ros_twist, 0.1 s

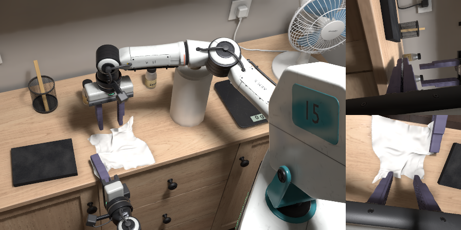R 599 -223 919, 0 0 -100, 71 70 0, 50. L 593 -116 865, 76 -65 -5, 4 -3 100, 2. Camera 176 516 1962, 19 -62 -76, -92 -39 9

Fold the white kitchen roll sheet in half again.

right_twist: {linear: {x: -0.011, y: -0.005, z: -0.043}, angular: {x: 0.00, y: 0.00, z: 0.00}}
right_gripper: {position: 0.071}
left_twist: {linear: {x: 0.000, y: 0.000, z: 0.000}, angular: {x: 0.00, y: 0.00, z: 0.00}}
left_gripper: {position: 0.000}
